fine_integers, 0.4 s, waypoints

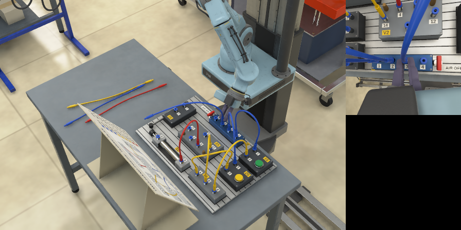R 399 308 88, 63 12 -77, 18 -98 0, 9. Base. Camera 1201 1160 1398, -37 -56 -74, -80 60 -5
39860,30812,8762,-28823,-2602,-10465,869,0,0,0

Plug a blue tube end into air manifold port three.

39893,30702,8298,-28840,-2599,-10455,0,2,-4,0
